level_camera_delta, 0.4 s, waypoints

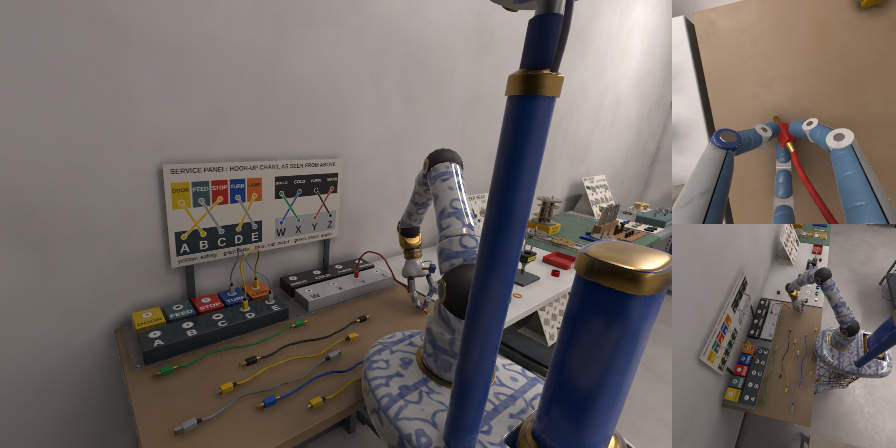R 312 582 1035, 20 91 -36, -97 24 6, 13, tips 0 -14 146, 14 7 146, -13 7 146. Base. Camera 611, 2 30 95, 100 -6 0

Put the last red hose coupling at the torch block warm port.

R500495500501501501487t500510495i486493492m514493492
